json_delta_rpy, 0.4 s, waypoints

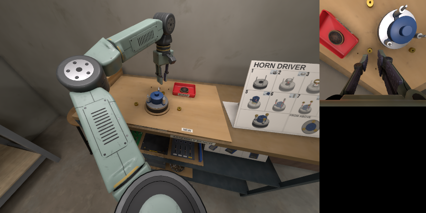R 768 -6 128, -1 0 -100, -55 83 0, 26. Base. Camera 238 1 438, 71 1 -70, 2 -100 0

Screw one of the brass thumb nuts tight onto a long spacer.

{"arm": {"position": {"x": 11.6, "y": -4.6, "z": -25.3}, "rotation": {"roll": 0.0, "pitch": -0.4, "yaw": 39.8}, "grip": 0.25}, "base": {"forward": 0.0, "left": -0.1, "turn_left": 0.0}}
